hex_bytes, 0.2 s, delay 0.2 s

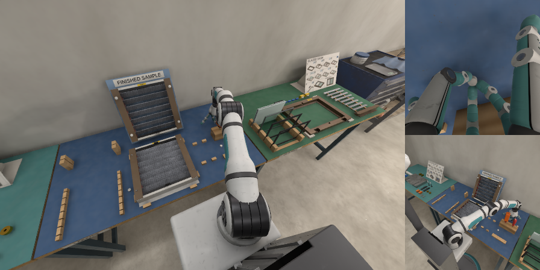R 98 814 830, 0 100 0, 62 -1 -78, 14, tips 0 -15 146, 105 -34 136, 9 12 146, -9 12 146, -105 -35 136. Base. Camera 846, 0 77 64, 100 0 0

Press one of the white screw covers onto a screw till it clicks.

7D780276B80F7E87D5EDD800800800800800800800800800800800800800800800800800800
